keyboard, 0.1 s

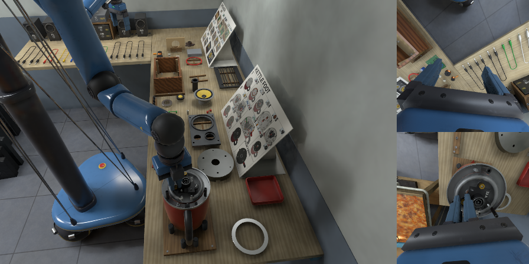R -70 622 413, 0 100 0, 90 0 43, 11. L -440 570 1438, 0 100 0, -80 0 60, 94. Base. Camera 841, 0 70 71, 100 0 0

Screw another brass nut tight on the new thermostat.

R> a1 r7 z13
